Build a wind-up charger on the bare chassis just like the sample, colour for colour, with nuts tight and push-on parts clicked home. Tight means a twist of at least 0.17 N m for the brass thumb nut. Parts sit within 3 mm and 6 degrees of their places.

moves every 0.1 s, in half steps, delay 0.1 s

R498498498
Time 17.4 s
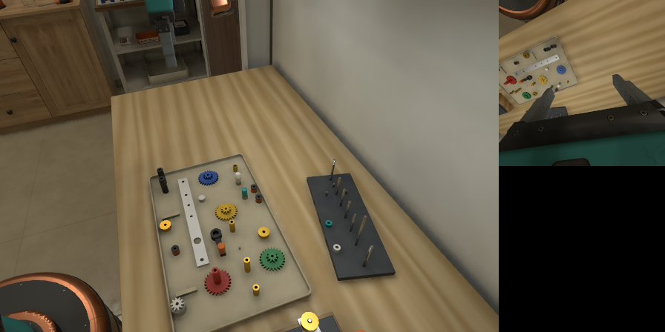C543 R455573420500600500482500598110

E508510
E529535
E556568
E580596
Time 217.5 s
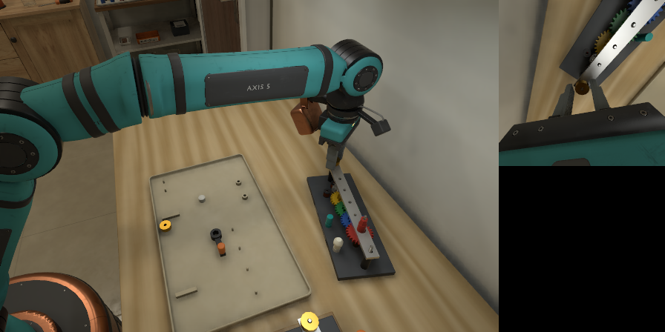C543 R545627386500600500450500413031

R499496498500460500500
R498498499
hold
hold
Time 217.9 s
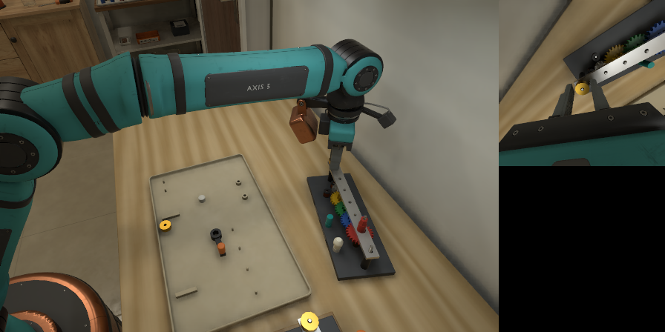C543 R545627386500600500479500402031

R498496498500500500469
hold
hold
hold
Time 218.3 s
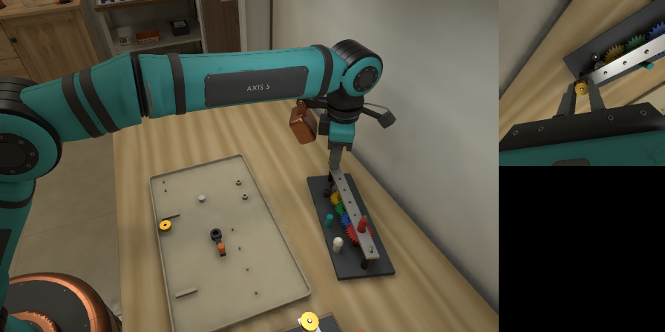C543 R545627386500600500480500402022

R500496500500508500500
R498496500500544500500
R498496500500586500500
R498496499500620500500
R497496499500636500500
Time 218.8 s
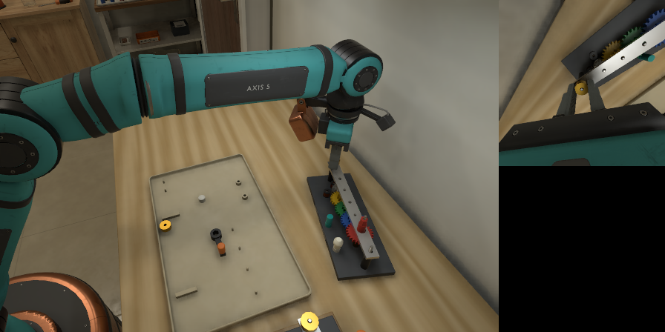C543 R545627386500600499462500407022

R499496498500640500500
R499496499500642500500
R498496499500642500500
R498496499500642500500
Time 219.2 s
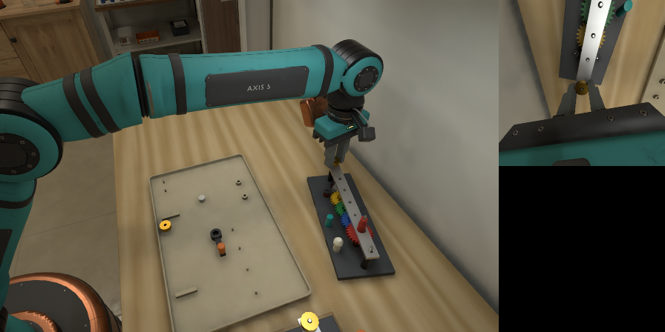C543 R545628386500600499409500458022

R498496500500642500500
R498496500500642500500
R498496500500642500500
R497496499500642500500
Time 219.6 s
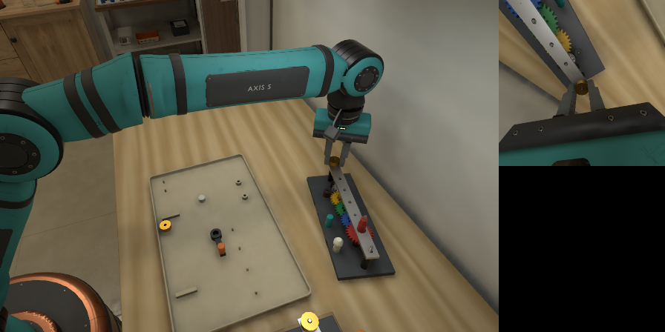C543 R545628386499600500410500544022

R497496499500642500500
R497496500500642500500
R497496500500644500500
R497498501500644500500
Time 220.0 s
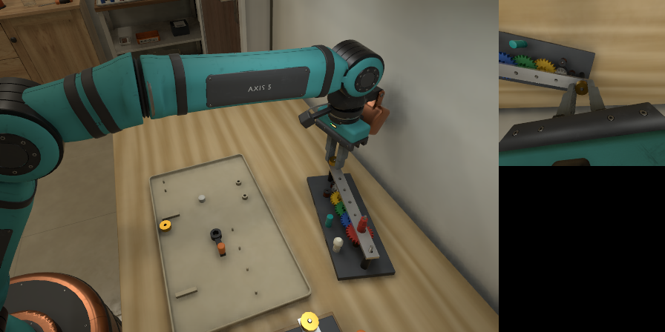C543 R545628386499600500458500591022

R498498500500644500500
R498498500500642500500
R498498500500642500500
R498498501500642500500
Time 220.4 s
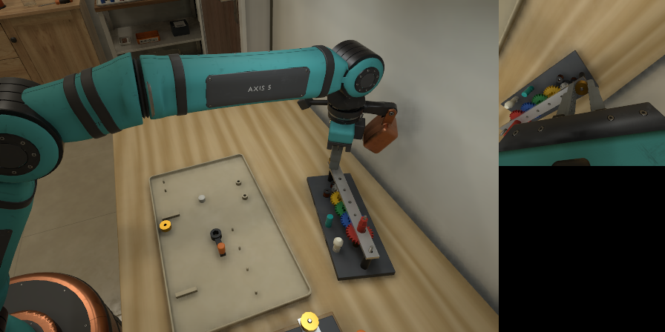C543 R545628386500600500535500594022

R498498501500642500500
R497498500500642500500
R497498500500642500500
R497498501500642500500
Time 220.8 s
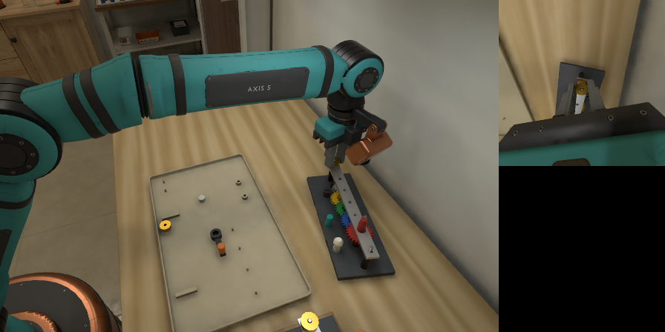C543 R545628386500600501595500533022

R498498500500642500500
R498498500500642500500
R498498500500642500500
R498498501500636500500
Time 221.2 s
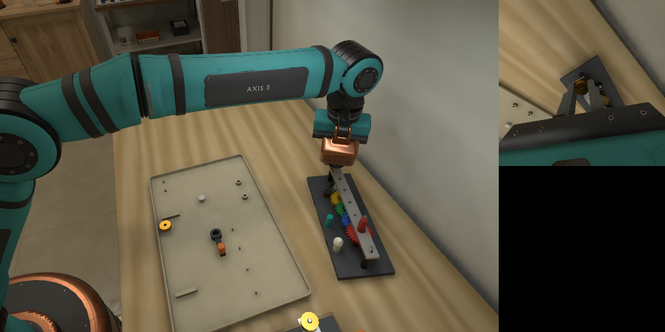C543 R545628386501600500594500465022

R498498501500600500500
hold
hold
hold
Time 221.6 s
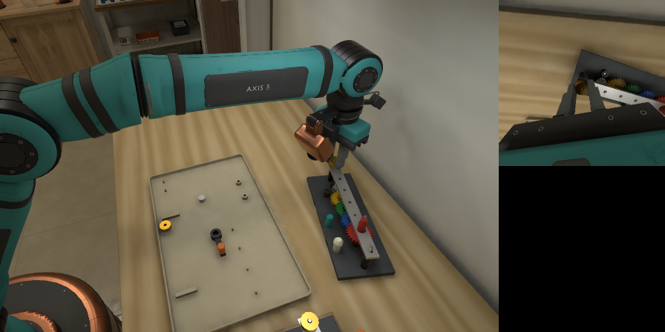C543 R545628386501600500557500418022

R500498500500502500500
hold
hold
R500498500500500500515
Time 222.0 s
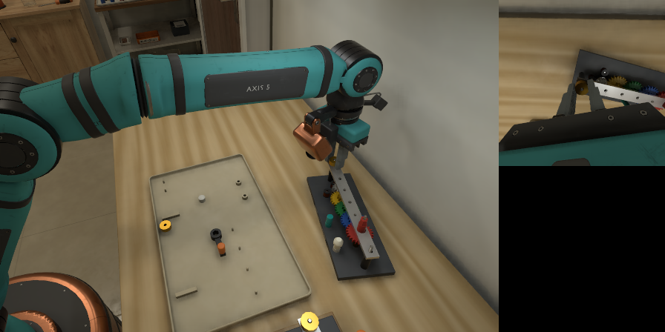C543 R545628386501600500554500416022

R500498500500500500509
hold
R497496498
R497496498500492500500
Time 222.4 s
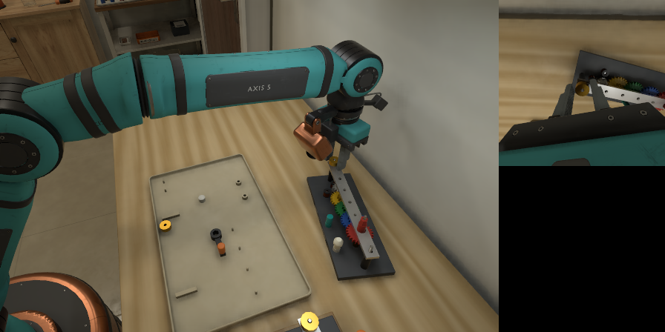C543 R545628387500600500554500416031

R498496499500454500500
R498498499500410500500
R500498497500376500500
R499496499500360500500
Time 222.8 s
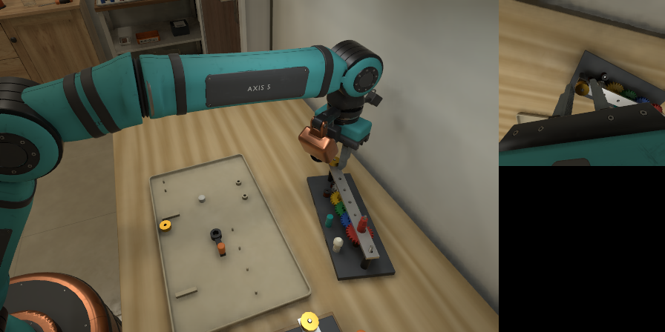C543 R545628386500600500576500434031

R499496498500356500500
R497496499500354500500
R498496499500354500500
R498496498500354500500
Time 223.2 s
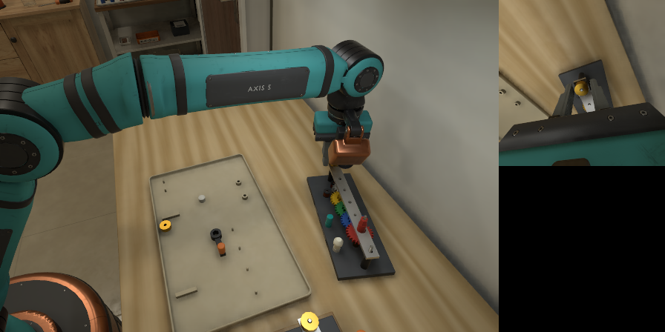C543 R545628386500600500600500508031

R498496498500354500500
R499498497500354500500
R498498499501354498500
R499498499501352499500
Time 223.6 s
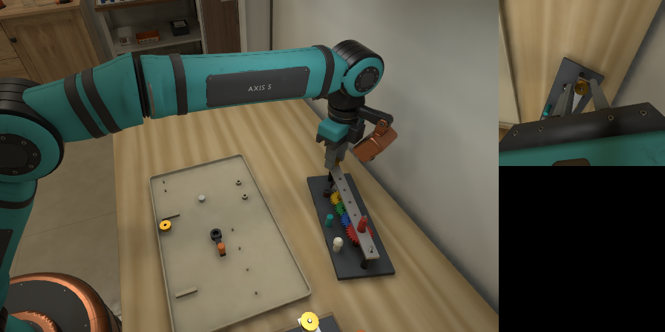C543 R545628386500600500564500577031

R497496499502352499500
R497496499500352500500
R498496498500354500500
R498496498500354500500
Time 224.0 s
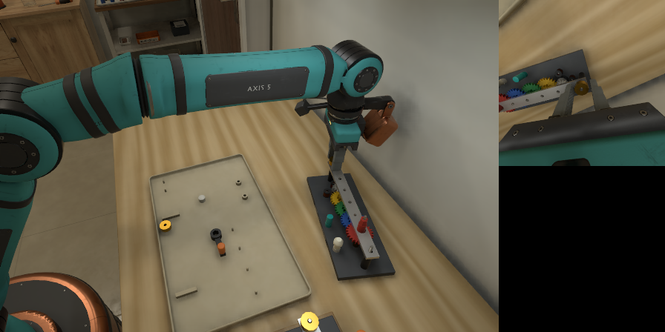C543 R545628386500600500488500599031

R498496498500354500500
R496496498500354500500
R497496498502354501500
R497498497501354501500
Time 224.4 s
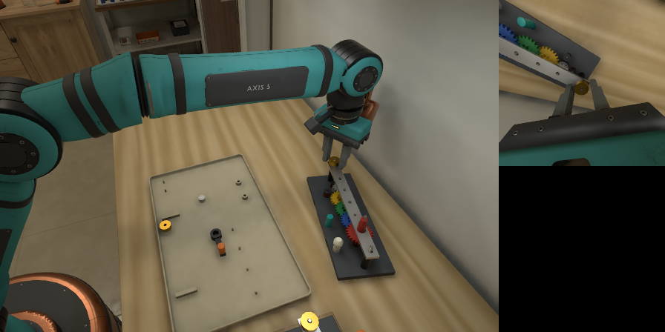C543 R545628386500600499420500560031

R499498498500354500500
R499498498500352500500
R498496500500352500500
R498496498500352500500
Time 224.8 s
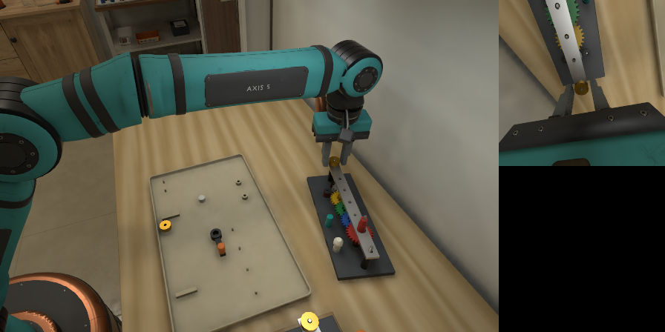C543 R545628386500600500401500483031

R498496499500354500500
R498496499500358500500
R498498499500374500500
R499498498500398500500
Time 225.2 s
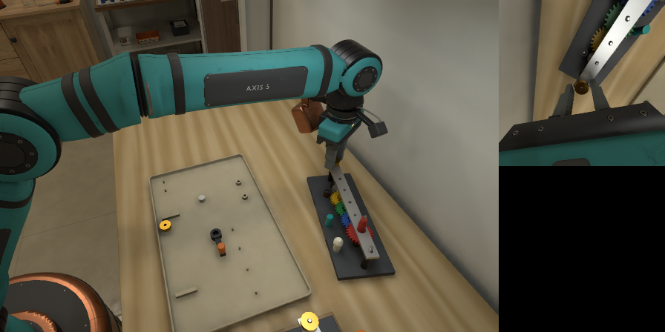C543 R545628386500600500443500418031

R498498497500432500500
R499498498500460500500
hold
hold
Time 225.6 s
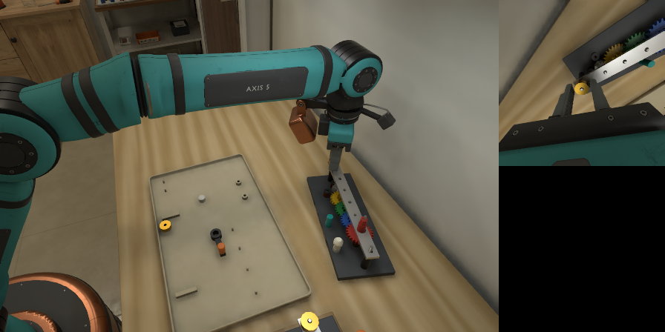C543 R545628386501600500478500402031

hold
R498496498500500500469
hold
hold
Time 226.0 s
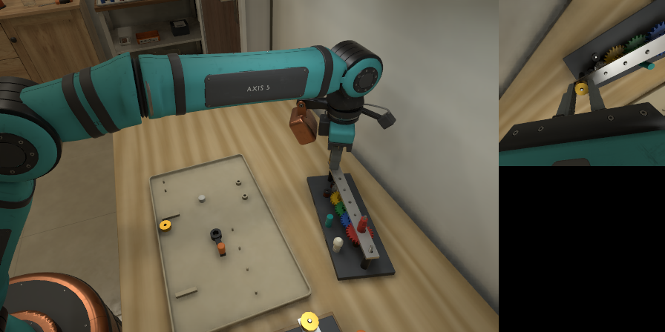C543 R545628386500600500480500402023

hold
R498496498500508500500
R498498498500544500500
R498498498500584500500
R498498499500616500500
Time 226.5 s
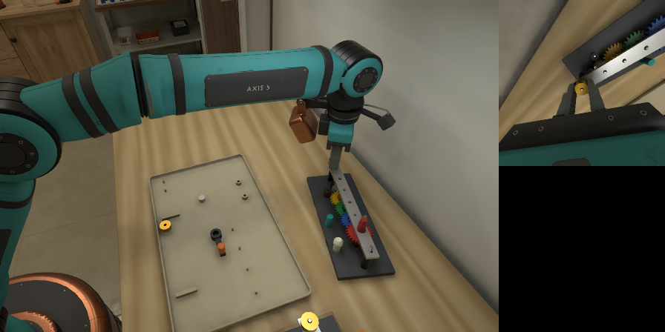C543 R545628386500600500469500405022

R498498501500632500500
R498498501500638500500
R499498499500640500500
R498498499500640500500
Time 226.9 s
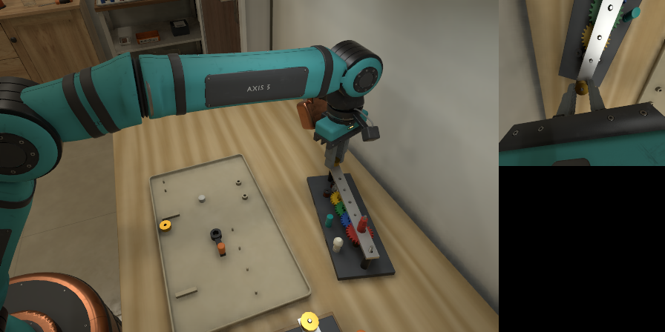C543 R545628386500600500414500449022

R500498500500640500500
R500498500500640500500
R500496500500640500500
R498498500500640500500
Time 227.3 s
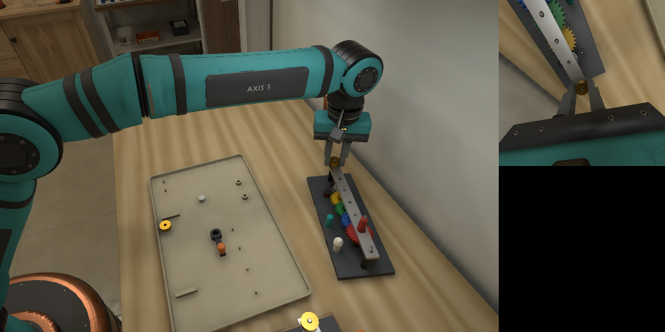C543 R545628386500600500403500523022

R498498501500640500500
R498498501500640500500
R497498500500640500500
R497498500500640500500
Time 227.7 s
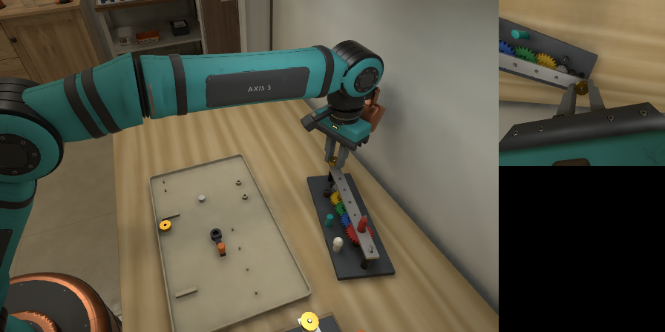C543 R545628386500600500446500584022

R497498501500640500500
R498498501500640500500
R498498500500640500500
R498496500500640500500
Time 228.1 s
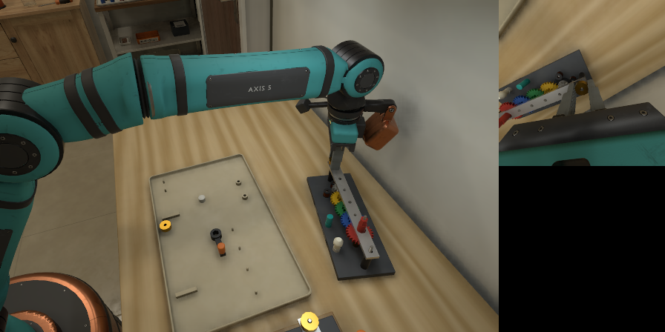C543 R545628386499600500520500598022

R498496501500640500500
R498496501500640500500
R497496503500640500500
R497494503500640500500
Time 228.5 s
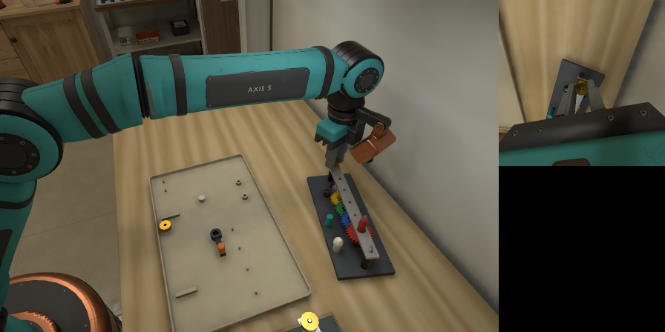C543 R545628386500600500588500548022

R496494503500642500500
R497494501500642500500
R498494502500636500500
R498494500500600500500
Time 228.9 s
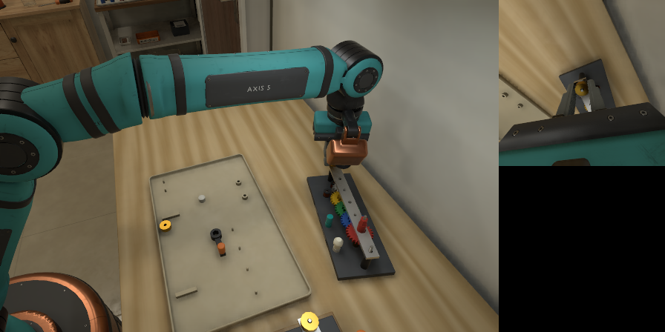C543 R545628387500600500599500484024

R498494499500558500500
hold
hold
hold
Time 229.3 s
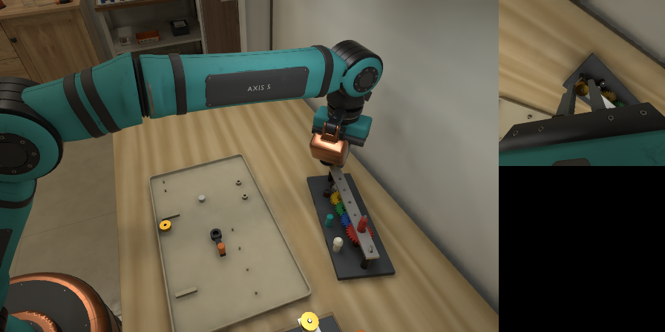C543 R545628387501600500587499452024

hold
R495496498500540500500
R495496498500572500500
R494496499500570500500
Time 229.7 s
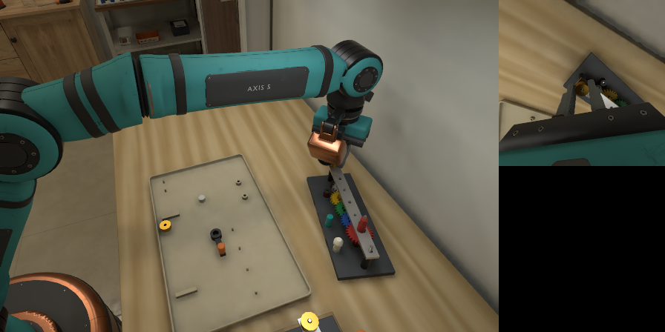C543 R545628387501600500582499443024

R496496498501544502500
R496496499
hold
hold
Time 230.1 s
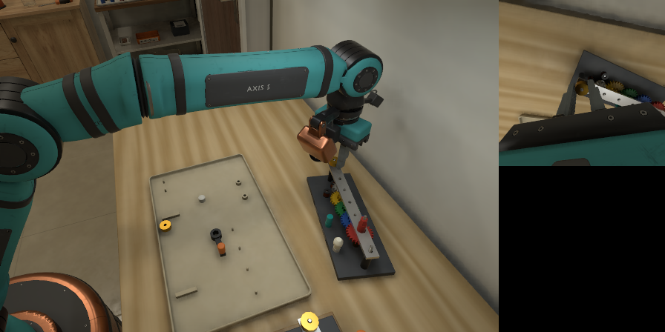C543 R545628386501600500566500425023

hold
R496496499500504500514
R496496499500502500507
hold
hold
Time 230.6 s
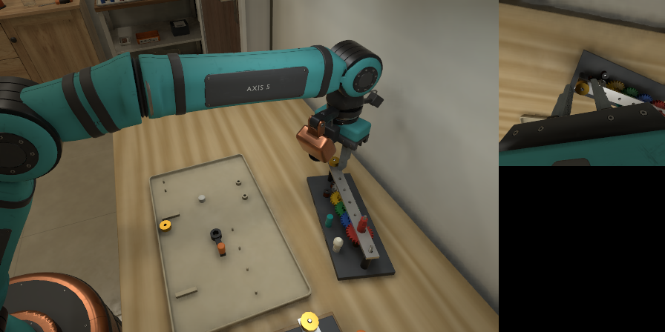C543 R545628387501600500565499424030

hold
hold
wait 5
R500480497
R495460496
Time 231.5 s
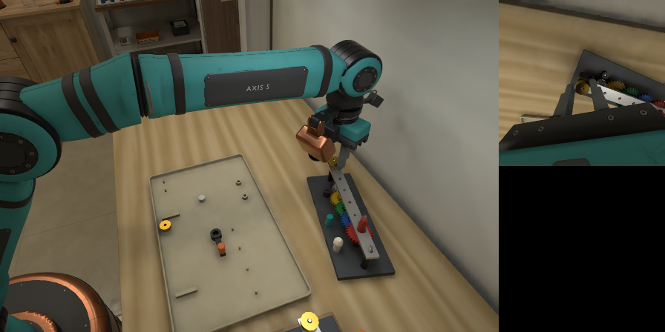C543 R545628386500600500565500424030

R481438492500496500500
R462426486500488500500
R442436482500474500500
R431456478500462500500
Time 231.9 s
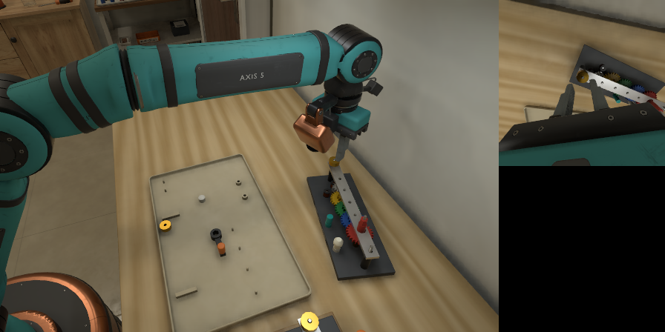C543 R542619385500600500568500426030

R430476477500454500500
R431488476500450500500
R437494477500450500500
R438498475500448500504
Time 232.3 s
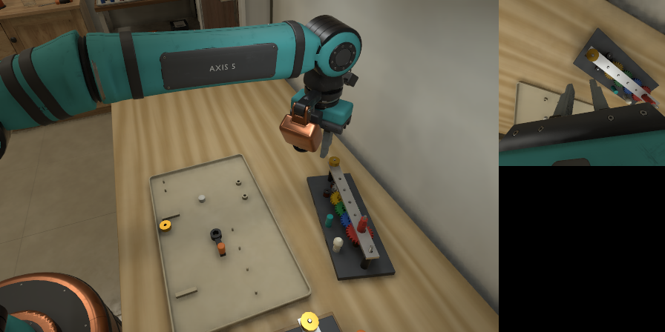C543 R531615382501600500584499445030

R439500476500448500500
R441502476500448500497
R439502478500450500500
R437504477500450500500
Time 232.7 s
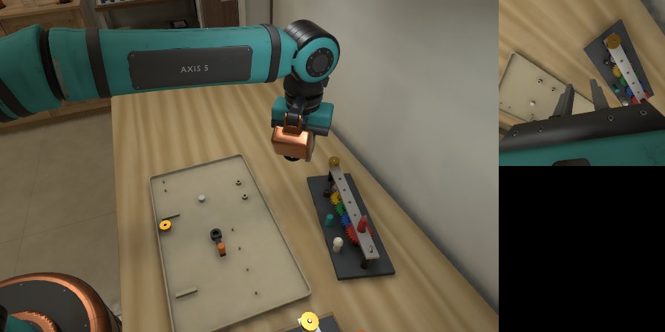C543 R520616378501600500597499475031

R435504480500450500500
R435504480500448500500
R435502480500448500500
R437502479500448500504
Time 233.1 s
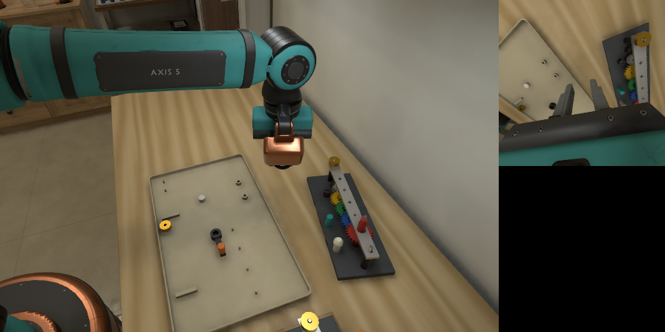C543 R512617375501600500600499499031

R437502478500450500500
R438504480500450500497
R439504479500450502500
R441504482500448500500
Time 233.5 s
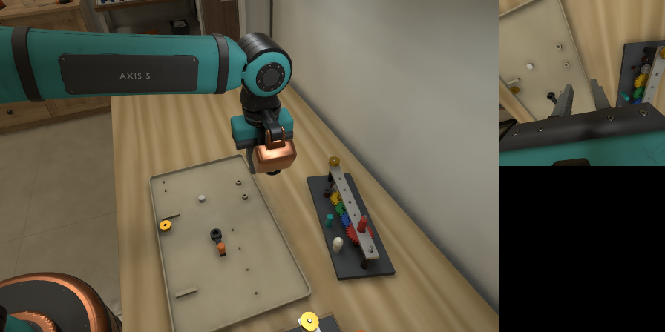C543 R502618372500600501596499527032

R439504481500448500500
R438504482500448500500
R436504480500450500500
R436502479500450500500
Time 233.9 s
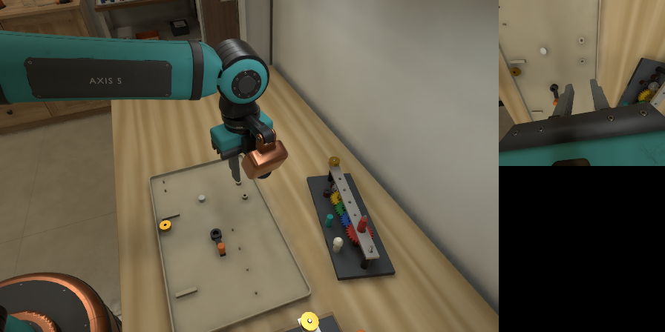C543 R492619369500600501585500553032

R435500478500448500500
R437500476500448500500
R438502476500448500500
R440504477500450500500
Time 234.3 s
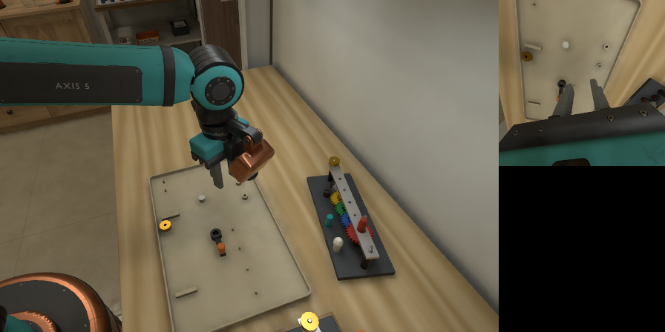C543 R483619366500600501566499575032

R440504477500450500500
R438504478500450500500
R438506479500448500500
R438510480500448500500
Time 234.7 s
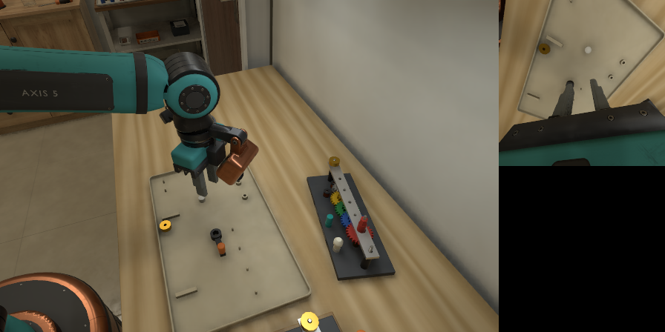C543 R473620363500600501543500590032

R437512481500448500500
R437514482500450500500
R437516482500450500500
R437520480500450500500
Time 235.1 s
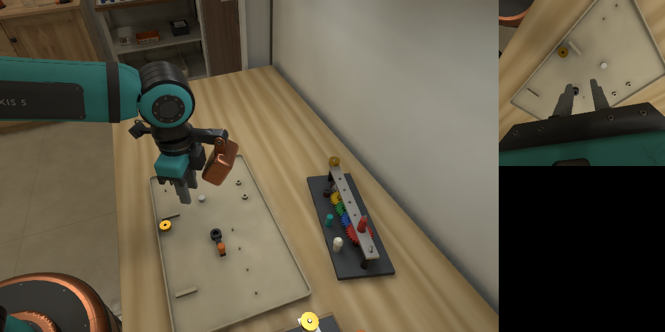C543 R462623359500600500512500599032

R441526479500448500500
R445532481500448500500
R448542481500452500500
R451552483500456500500
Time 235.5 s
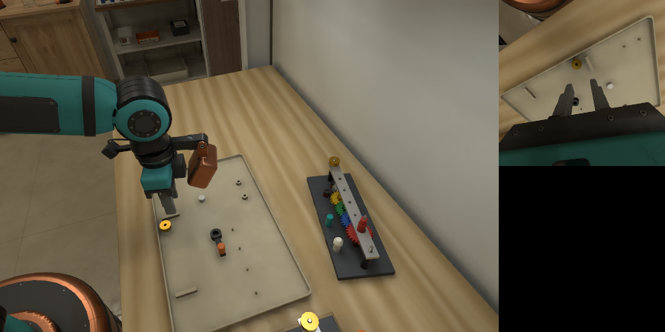C543 R454627357500600500487500599032

R461558488500468500500
R475554492500478500500
R487540494
hold
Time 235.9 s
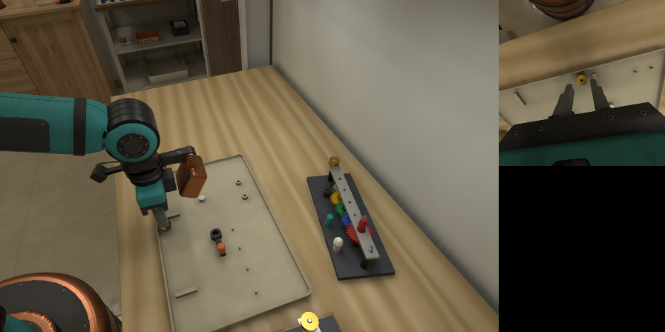C543 R449636355500600500470500595032

hold
hold
R498498499
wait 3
R497498501
hold
hold
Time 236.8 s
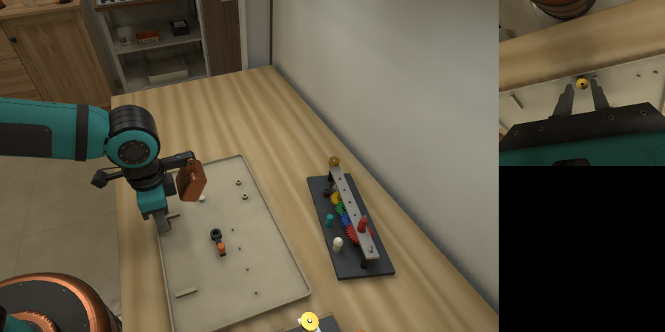C543 R448638355500600500469500595032

hold
R499510497
R501520498
R501524498
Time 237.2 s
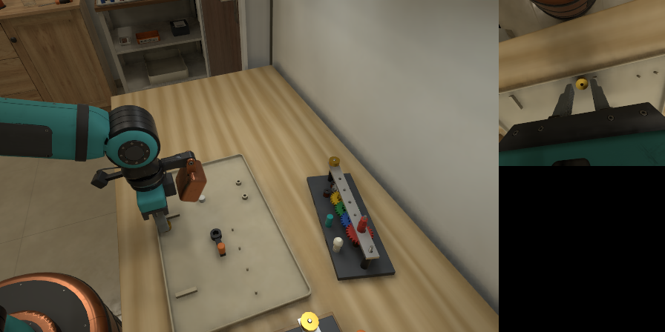C543 R448639355500600500469500595032

R501520498
hold
R498504499
hold
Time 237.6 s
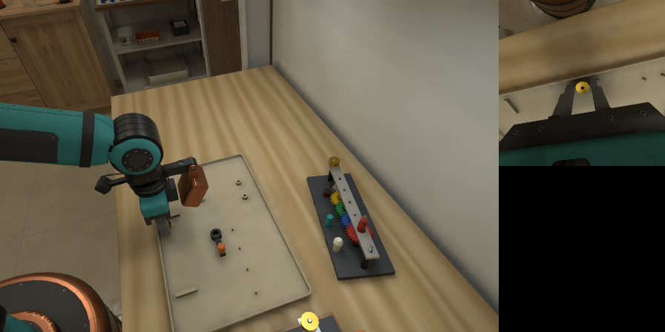C543 R449642354499600500469500595032

R498498499500500500468
hold
hold
hold
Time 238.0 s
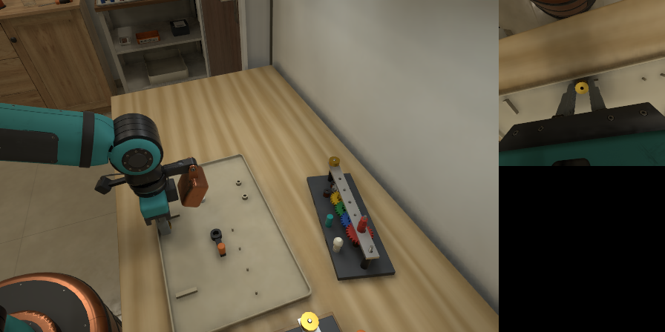C543 R449642354499600500469500595024

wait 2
R501482498
R505464497500498500500
R521440494500488500500
R539424492500478500500
R560424487500468500500
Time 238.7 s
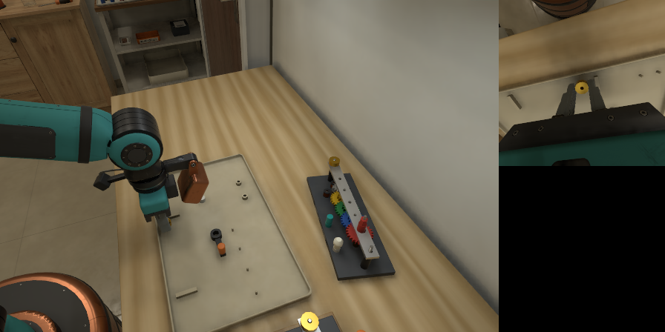C543 R450638354499600500467500594024

R574432481500460500500
R580448476500454500500
R586462472500452500500
R588472473500450500500
